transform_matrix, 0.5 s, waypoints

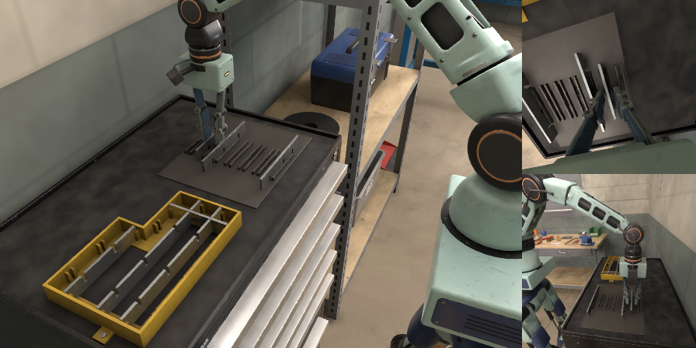R 598 -163 35, 0 0 -100, 100 -8 0, 22. Base. Camera 143 624 604, 32 -73 -61, -92 -39 -1
matrix: 0.080 0.997 -0.003 0.598 0.997 -0.080 -0.002 -0.163 -0.002 -0.003 -1.000 0.035; gripper: 0.022
base: 0.000 0.000 0.000

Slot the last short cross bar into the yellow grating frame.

matrix: 0.083 0.997 0.000 0.598 0.997 -0.083 -0.003 -0.164 -0.003 0.000 -1.000 0.034; gripper: 0.000
